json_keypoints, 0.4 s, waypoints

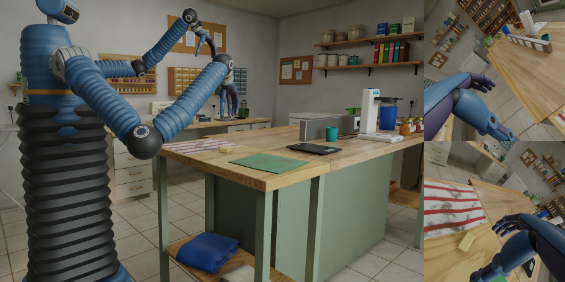R 567 -562 1099, -1 0 -100, 88 48 -1, 100, tips 15 -16 142, 23 99 142, 6 99 142, -10 99 137. L 788 -119 1405, 0 0 -100, -100 0 0, 116, tips 15 27 139, 23 -111 142, 6 -111 142, -10 -112 137. Camera -319 -1562 1210, 62 77 -17, 78 -62 0
{"right": {"points": [567.6, -562.0, 1218.8, 514.0, -590.7, 1099.3, 619.4, -533.8, 1098.4], "thumb": [15.2, -15.8, 141.6], "index": [22.9, 98.8, 142.2], "middle": [5.9, 98.9, 142.1], "ring": [-10.4, 99.2, 137.4]}, "left": {"points": [787.5, -119.2, 1525.3, 719.6, -119.2, 1405.2, 855.8, -119.1, 1405.4], "thumb": [15.2, 26.8, 138.8], "index": [23.0, -110.9, 142.2], "middle": [6.0, -110.9, 142.1], "ring": [-10.5, -111.6, 137.4]}}

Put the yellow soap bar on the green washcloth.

{"right": {"points": [596.1, -515.8, 1113.6, 546.3, -549.4, 993.7, 645.1, -481.8, 993.5], "thumb": [15.3, -16.0, 141.5], "index": [22.9, 99.0, 142.2], "middle": [6.0, 98.7, 142.1], "ring": [-10.4, 99.0, 137.4]}, "left": {"points": [787.4, -119.3, 1525.5, 719.5, -119.3, 1405.4, 855.7, -119.3, 1405.6]}}
